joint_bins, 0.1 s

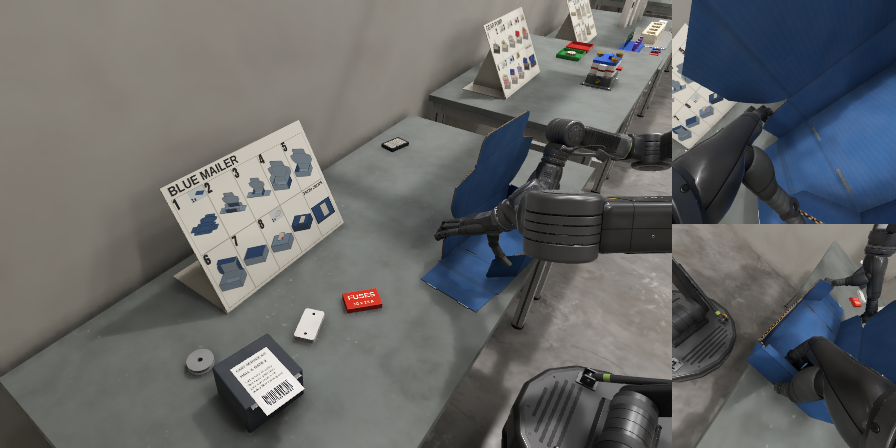R joints 41 36 -45 110 72 -86 -39, 383 -118 814, 1 -15 -99, -3 99 -15, 8, tips 13 37 126, 23 61 127, 4 57 121, -13 58 120, -27 63 110. L joints 101 47 -123 120 40 -57 89, 452 171 833, -3 0 -100, -99 10 3, 96, tips 12 37 105, 21 -130 107, 4 -130 108, -12 -131 104, -31 -125 83. Torso joints 269. Base. Camera 198 1049 1550, 48 -64 -60, -79 -61 1

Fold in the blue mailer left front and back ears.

128 128 128 129 128 128 128 1 128 128 128 128 128 128 128 128 128 128 128 128 128 128 128 130 128 128 126 132 130 124 255 129 128 128 128 128 128 128 128 128 128 128 128 128 128 128 128 128 128 128
